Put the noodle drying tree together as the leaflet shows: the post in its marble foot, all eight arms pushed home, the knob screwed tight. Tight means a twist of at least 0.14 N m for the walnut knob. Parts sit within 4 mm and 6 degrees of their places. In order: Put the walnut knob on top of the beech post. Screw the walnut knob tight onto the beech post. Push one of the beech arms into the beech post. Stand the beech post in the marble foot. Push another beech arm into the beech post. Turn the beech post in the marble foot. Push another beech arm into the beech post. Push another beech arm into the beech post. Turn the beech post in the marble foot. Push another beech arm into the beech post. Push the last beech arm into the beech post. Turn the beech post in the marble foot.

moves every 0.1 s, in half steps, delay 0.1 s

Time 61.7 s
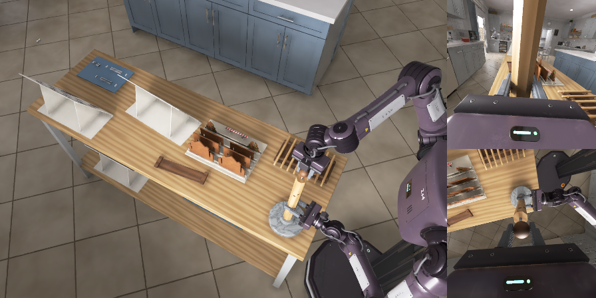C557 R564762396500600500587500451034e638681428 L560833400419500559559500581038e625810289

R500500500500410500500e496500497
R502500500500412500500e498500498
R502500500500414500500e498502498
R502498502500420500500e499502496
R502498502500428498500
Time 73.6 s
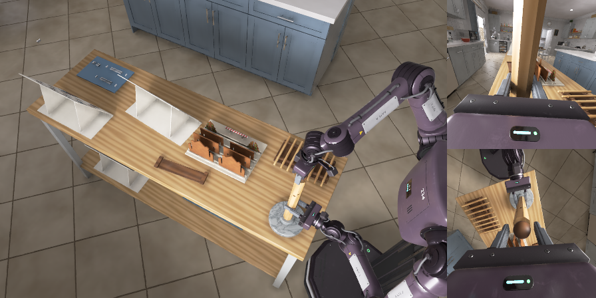C557 R564771397499600501450501413052e636683430 L560833400419500559559500581038e625809289

R500500500500394500500e496504499
R502500500500394498500e498502500
R502500500500394498500e496502501
R502500502500396500500e498502500
R502500502500394500500e500500498
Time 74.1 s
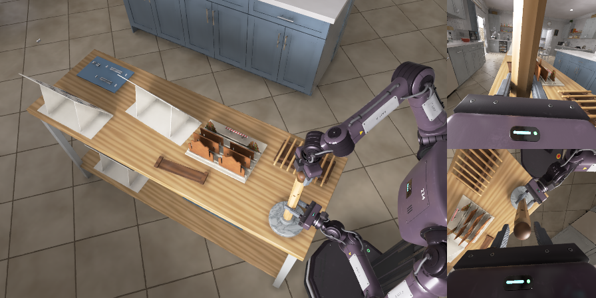C557 R564772397499600501548501412052e636683431 L560833400419500559559500581038e625810289

R502498502502394500500e498500498
R500498500502394500500e496502501
R500500500500394498500e496504499
R500500500500396498500e496504499
R502500500500396500500e498502500
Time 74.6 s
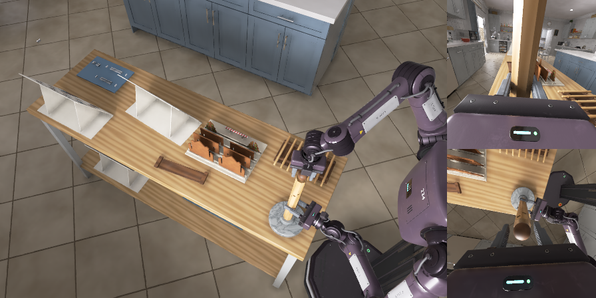C557 R564772397499600501600501495052e636683431 L560833400419500559559500581038e625810289

R502498500500404500500e498500498
R502498500500414500500
R500500498500432500500
R502500500502454500500
R502500500500476500500
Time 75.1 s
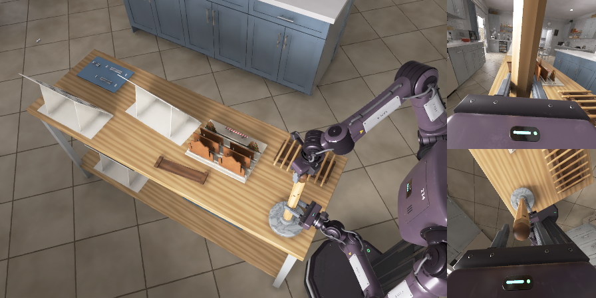C557 R564771397499600500578501563052e637682429 L560833400419500559559500581038e625810289

hold
R502500500500500500500
hold
R502498500500500500493
hold
hold
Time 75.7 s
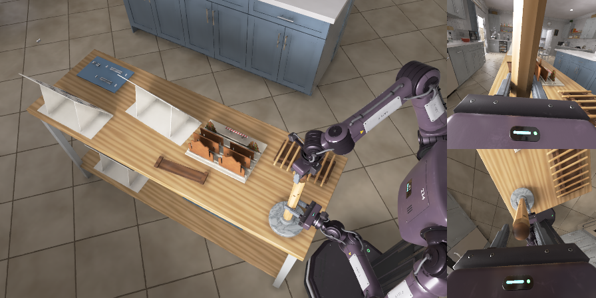C557 R564771397499600500575501566052e638682429 L560833400419500559559500581038e625810289

hold
R502500500500500500493
hold
R502500500500500500493
hold
